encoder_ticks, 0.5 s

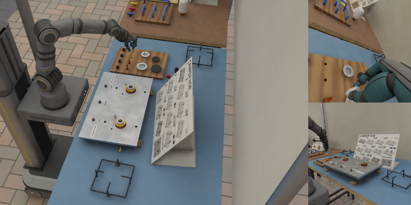R joints 13 3 53 110 2 32 -8, 394 300 105, 0 0 -100, 71 71 0, 1, tips 13 29 105, 14 48 105, 5 38 53. Torso joints 461. Base. Camera 713 -1008 1229, -9 65 -76, 98 17 3
2202,2085,2656,3296,2074,2407,1962,1,13,29,105,14,48,105,5,38,53,461,0,0,2048

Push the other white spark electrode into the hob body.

2325,1931,2544,3405,2453,2489,1519,0,14,40,101,15,39,101,5,38,53,461,0,0,2048
